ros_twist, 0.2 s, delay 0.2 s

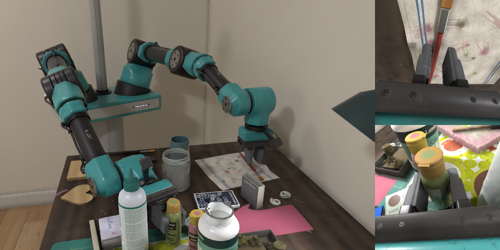R 1003 -221 818, 99 2 -15, 2 -100 0, 33. L 867 163 800, 1 -1 -100, -37 -93 0, 20. Camera 1478 -510 1258, -77 53 -37, 56 83 1

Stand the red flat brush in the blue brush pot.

right_twist: {linear: {x: -0.004, y: -0.002, z: -0.003}, angular: {x: 0.00, y: 0.00, z: 0.00}}
right_gripper: {position: 0.000}
left_twist: {linear: {x: 0.000, y: -0.001, z: -0.035}, angular: {x: 0.00, y: 0.00, z: 0.00}}
left_gripper: {position: 0.020}
